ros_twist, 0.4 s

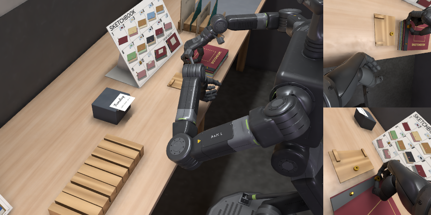R 498 -311 41, 7 5 -100, 81 58 9, 6, tips 17 32 106, 18 61 108, 6 45 63, -10 43 56, -22 42 51. L 321 -135 89, -57 -73 -38, -57 1 82, 18, tips 15 -30 125, 21 -64 126, 4 -63 126, -12 -64 122, -27 -66 109. Base. Camera 5 1027 1016, 33 -68 -66, -90 -43 0

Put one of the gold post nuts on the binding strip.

right_twist: {linear: {x: 0.000, y: 0.000, z: 0.000}, angular: {x: 0.00, y: 0.00, z: 0.00}}
right_gripper: {position: 0.012}
right_thumb: {thumb_x: 0.000, thumb_y: -0.007, thumb_z: 0.000}
right_index: {index_x: 0.000, index_y: 0.013, index_z: 0.001}
right_middle: {middle_x: 0.000, middle_y: 0.000, middle_z: 0.003}
right_ring: {ring_x: 0.000, ring_y: 0.000, ring_z: 0.000}
right_little: {little_x: 0.000, little_y: 0.000, little_z: 0.000}
left_twist: {linear: {x: 0.000, y: 0.000, z: 0.000}, angular: {x: 0.00, y: 0.00, z: 0.00}}
left_gripper: {position: 0.018}
left_thumb: {thumb_x: 0.000, thumb_y: 0.000, thumb_z: 0.000}
left_index: {index_x: 0.000, index_y: 0.000, index_z: 0.000}
left_middle: {middle_x: 0.000, middle_y: 0.000, middle_z: 0.000}
left_ring: {ring_x: 0.000, ring_y: 0.000, ring_z: 0.000}
left_little: {little_x: 0.000, little_y: 0.000, little_z: 0.000}
cmd_vel: {linear: {x: 0.000, y: 0.000}, angular: {z: 0.000}}
